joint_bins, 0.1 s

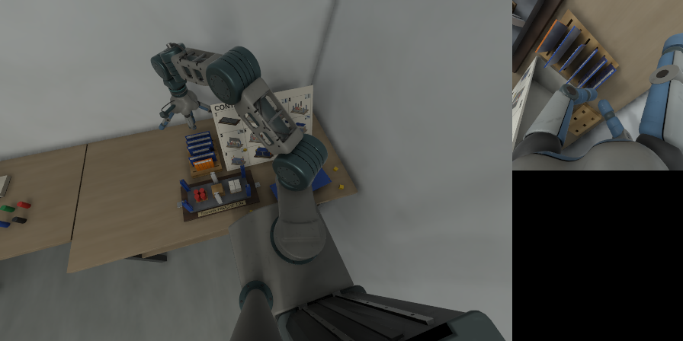R joints 16 -51 45 68 -1 67 37, 616 239 161, -1 0 -100, 100 -1 -1, 9, tips 0 -14 157, 124 0 138, 0 14 157, -125 0 137. Torso joints 583. Base. Head -17 62. Camera 2 145 786, 45 -14 -88, -29 -96 0

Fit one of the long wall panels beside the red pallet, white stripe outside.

128 128 128 128 128 128 128 15 128 128 128 128 128 128 128 128 128 128 128 128 128 128 128 128 128 128
